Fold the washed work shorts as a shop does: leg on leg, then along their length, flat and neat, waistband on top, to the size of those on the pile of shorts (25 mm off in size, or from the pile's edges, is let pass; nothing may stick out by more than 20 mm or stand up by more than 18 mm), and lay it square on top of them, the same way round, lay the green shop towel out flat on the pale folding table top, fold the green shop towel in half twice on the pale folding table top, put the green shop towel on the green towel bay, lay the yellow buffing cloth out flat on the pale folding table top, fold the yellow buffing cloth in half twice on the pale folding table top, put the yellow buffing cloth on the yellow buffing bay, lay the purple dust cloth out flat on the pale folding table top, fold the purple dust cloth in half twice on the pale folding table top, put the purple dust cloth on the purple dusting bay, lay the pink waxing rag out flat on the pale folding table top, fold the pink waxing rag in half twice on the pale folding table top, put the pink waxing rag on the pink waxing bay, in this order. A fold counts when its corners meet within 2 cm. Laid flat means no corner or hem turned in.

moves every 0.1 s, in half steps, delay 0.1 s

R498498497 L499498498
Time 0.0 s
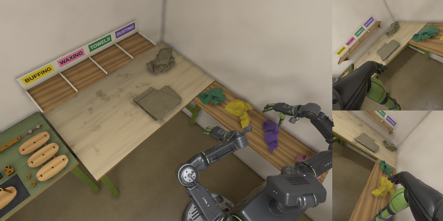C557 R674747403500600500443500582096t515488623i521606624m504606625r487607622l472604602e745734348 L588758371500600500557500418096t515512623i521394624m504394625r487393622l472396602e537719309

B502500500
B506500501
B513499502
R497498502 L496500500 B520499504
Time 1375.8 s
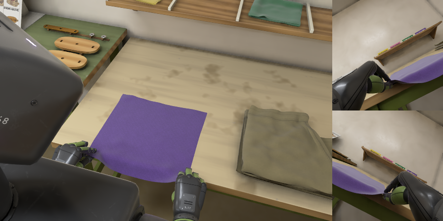C543 R516670365503557582517419556000t515540626i516555626m506543574r490540566l478539560e571637273 L452670384544557570483581444000t515459626i516444627m506456574r490460566l479461560e353648321

R500500500t501513495i502485495m500500497r500500497l501500497 Lt501483495i502514495m500500497r500500497l501500497
Ri502485495
Rm500500497r500500497l501501497 Lm500500497r500500497l501499497
Rm500500497r500500497l501500497 Lm500500497r500500497l501500497
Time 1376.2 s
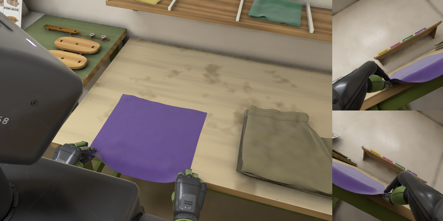C543 R516670365503557582517419556000t515539626i516554626m506543572r490540563l479539557e571637273 L452670384544557570483581444000t514457626i516443627m506456572r490460563l479461557e353648321

Rm500500497r500500497l500500498 Li503516495m500500497r500500497
Rm500500497r500500497l500500498 Lm500500497r500500497l500500498
Rm500500497r500501497l500500498 Lm500500497r500500497l500500498
Rm500500497l500501498 Lm500500497l500500498
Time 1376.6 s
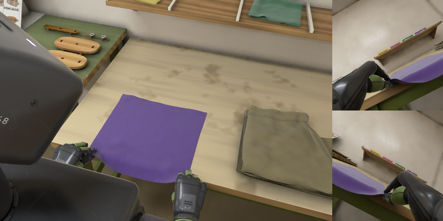C543 R516670365503557582517419556000t515539626i516554626m506543568r490540560l479540554e571637273 L452670384543557570483581444000t515458626i517443627m506456568r491460560l479461554e353648321

Rm500500497r500501498l500501498 Lm500500497r499499498l500499498
Rm500500497r500501498 Lm500500497
Rm500501498l500501499 Lm500500497r500499499
Rr500501499l500501499 Lm500499498r500499499l500499499
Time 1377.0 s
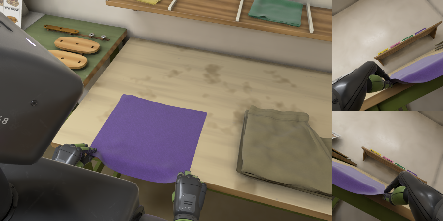C543 R516670365503557582517419556000t515539626i516554626m506544564r490541557l479541552e571637273 L452670384543557570483581444000t515458626i517443627m506456565r490459558l479460552e353648321

Rm500501499
Rr499501499 Lr500499499
Rr499501499 Lr500499499l500499500
hold
Lr499499499
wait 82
R500494502494502500500 L500496504494498502500
R500490504486502503500 L502492506486498505500
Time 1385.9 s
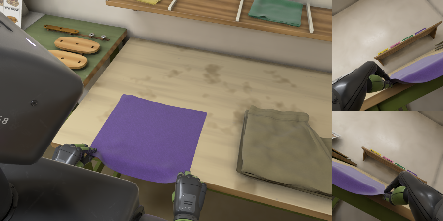C543 R516670365503557582517419556000t515539626i516554626m506545563r490543556l478542551e571637273 L452670384543557570483581444000t515458626i517443627m506455563r490457556l478458551e353648321

R500484506480502505500 L502486506480498507500
R502480506476504507500 L500482508476496509500
R502474508472504507500 L500476510472496509500
R504470510468504508500e517476525 L503470512470496509500
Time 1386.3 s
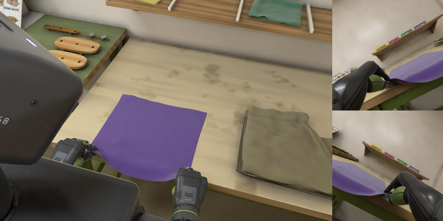C543 R516668366503570572522430568000t515539626i516554626m506545563r490543556l478542551e573634275 L452667385538570561481570431000t515458626i517443627m506455563r490457556l478458551e354647325

R505466514466504508500 L503468512469496512500
R503466514466504508500 L502468510467496512500
R501464514466504510500 L502468510467496512500e525494563
R501464512466504510500 L505466512467496512500
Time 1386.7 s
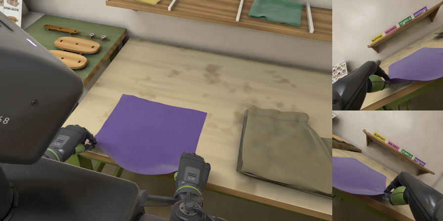C543 R517662368500583555527447580000t515539626i516554626m506545563r490543556l478542551e575630281 L452662387531583546478553418000t515458626i517443627m506455563r490457556l478458551e356647332

R503460514469504512500 L505462514466496510500
R505456518469504512500 L507458516466496508500
R505454518467504512500 L505456518466496508500
R507456516467504512500 L503454518466496508500
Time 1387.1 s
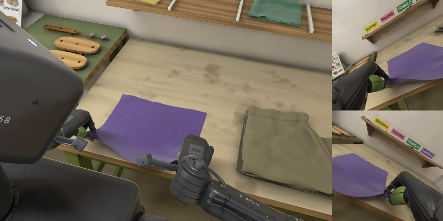C543 R517654370494594534533469589000t515539626i516554626m506545563r490543556l478542551e577626291 L453654389524594525478530407000t515458626i517443627m506455563r490457556l478458551e365646347

R507456514467504512500e502462550 L503454518466496508500
R507456512469504514500 L505456518466498508500
R507458512469502514500 L505458516466498508500e543460564
R505462512467502514500 L505462512466498508500e531450563
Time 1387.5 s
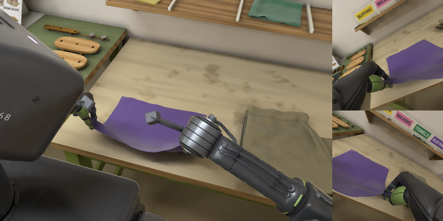C543 R519645373486598511537495593000t515539626i516554626m506545563r490543556l478542551e577618301 L454645393518598501480505402000t515458626i517443627m506455563r490457556l478458551e376641360

R505462512467500512500 L505462512466500508500e527446555
R503464512469500512500 L505466514466500506500e522446547
R505468512469502514500 L503470514466498506500e518448541
R505470512469502514500 L503470514466498506500e518450535
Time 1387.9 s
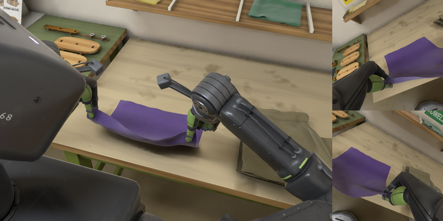C543 R520637375477597487537521591000t515539626i516554626m506545563r490543556l478542551e575613311 L455638395513596476481479404000t515458626i517443627m506455563r490457556l478458551e382630372

R503472514471500511500e490470535 L503470512468500506500e516450531
R501478512474500509500e493462530 L502474510472500505500e511454525
R500482508480500507500 L502482508478500505500
R500486504486500507500e495478514 L502486504484500503500e509474512
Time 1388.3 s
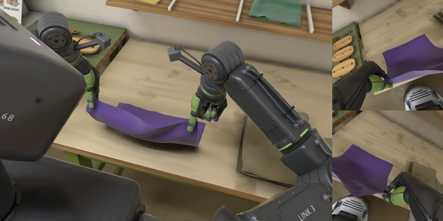C543 R520631378468588465534545582000t515539626i516554626m506545563r490543556l478542551e572606319 L455631397508588453483454413000t515458626i517443627m506455563r490457556l478458551e386618379

R500492500492500504500 L500492500
hold
hold
hold
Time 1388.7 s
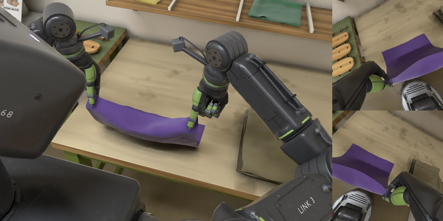C543 R520630378465585461533550580000t515539626i516554626m506545563r490543556l478542551e572604320 L456630398507585448483450415000t515458626i517443627m506455563r490457556l478458551e386616380

hold
hold
R498498498
R498498496 L500498496
hold
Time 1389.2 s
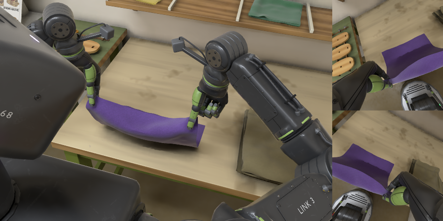C543 R520630378466585461533550580000t515539626i516554626m506545563r490543556l478542551e572604320 L456630398508585448483450415000t515458626i517443627m506455563r490457556l478458551e386616380

hold
hold
hold
hold
hold
hold
hold
hold
hold
hold
hold
L498498498
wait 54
R500510502 L498508500
R502522506500502500500 L500522504e488498499
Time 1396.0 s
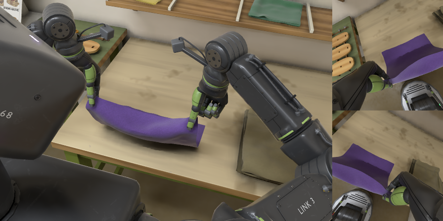C543 R520630378466585461533550580000t515539626i516554626m506545563r490543556l478542551e572604320 L456630398508585448483450415000t515458626i517443627m506455563r490457556l478458551e386616380

R503536512 L502536508500498500500e482494499
R505544518 L505542512e484492499
R505550526 L507546518e486488501
R507550530502502500500 L507546526e488484503
